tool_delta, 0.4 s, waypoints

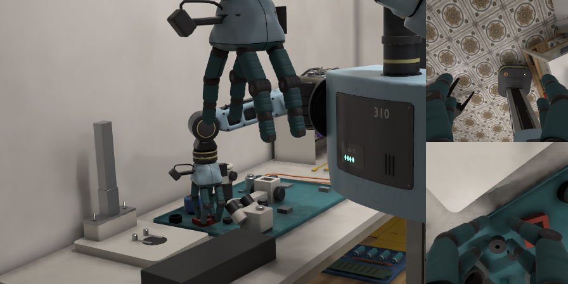R -37 520 1622, 0 100 0, -35 0 94, 19, tips 19 -17 131, 19 18 131, -19 19 132, -19 -19 132. L 35 137 771, 0 100 0, -47 0 88, 112, tips 19 66 131, 19 -66 131, -19 -66 131, -19 66 131. Base. Camera 567, -1 20 98, 100 5 0

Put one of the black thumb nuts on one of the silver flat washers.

R515494488500500498501t500500500i500500500m500493498r500506498 L500500500 B500500500
